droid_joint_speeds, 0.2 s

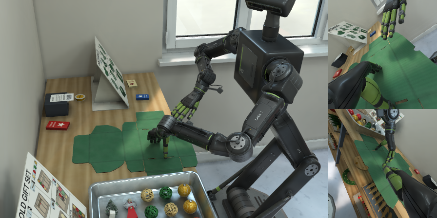R joints 31 56 -74 141 10 -66 55, 305 -111 842, 7 4 -100, 85 51 8, 28, tips 56 104 74, 26 140 101, 4 153 102, -17 145 97, -39 121 88. L joints 48 31 -60 85 80 -61 -46, 478 62 815, 2 -3 -100, -12 99 -3, 96, tips 16 12 123, 21 -106 124, 4 -106 125, -13 -107 122, -28 -104 102. Torso joints 439. Base. Camera 737 1356 1791, -17 -84 -51, -98 19 2

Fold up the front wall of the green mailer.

[-0.24, 0.03, -0.09, 0.10, -0.33, -0.02, 0.09, 0.70, 0.000, 0.000, 0.000, 0.000, 0.000, 0.000, 0.000, 0.000, 0.000, 0.000, 0.000, 0.000, 0.000, 0.000, 0.000, 0.00, 0.00, 0.00, 0.00, 0.00, 0.00, 0.00, 0.09, 0.000, -0.008, 0.000, 0.000, 0.000, 0.000, 0.000, 0.000, 0.000, 0.000, 0.000, 0.000, 0.000, 0.000, 0.000, 0.000, 0.000, 0.000, 0.00]
